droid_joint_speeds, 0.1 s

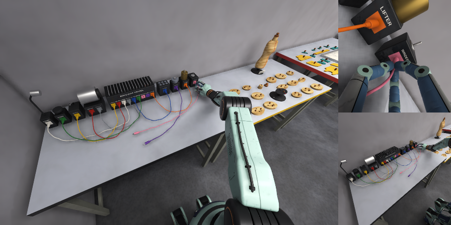R joints 32 74 50 -53 -46 98, 768 -344 48, 98 6 -18, 14 -83 53, 2, tips 0 -10 146, 7 4 146, -9 5 146. Torso joints 255. Base. Camera 46 181 681, 62 -24 -75, -37 -93 0

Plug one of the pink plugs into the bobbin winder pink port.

[0.00, 0.01, -0.04, -0.02, 0.02, 0.03, 1.00, 0.000, 0.000, 0.000, 0.000, 0.000, 0.000, 0.000, 0.000, 0.000, 0.000, 0.000, 0.000, 0.00]
